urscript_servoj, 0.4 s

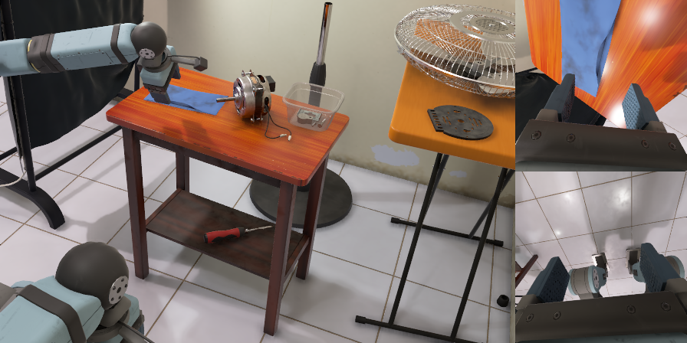R joints 72 12 -83 98 -107 95 -97, 510 38 670, 0 0 -100, 0 -100 0, 94. L joints -47 40 58 121 33 -99 -14, 199 761 660, -4 48 -88, 8 -87 -48, 64. Torso joints 22. Camera 804 -302 1312, -26 76 -59, 93 36 7
servoj([1.2532, 0.2152, -1.4423, 1.7036, -1.8714, 1.6667, -1.6874]) # right
rq_move(0) # right
servoj([-0.8156, 0.7025, 1.0088, 2.1068, 0.5741, -1.7239, -0.2473]) # left
rq_move(82) # left
set_torso([0.022])

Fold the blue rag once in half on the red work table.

servoj([-0.8291, 0.6597, 1.2178, 2.1422, 0.8589, -1.9400, -0.2153]) # left
rq_move(1) # left
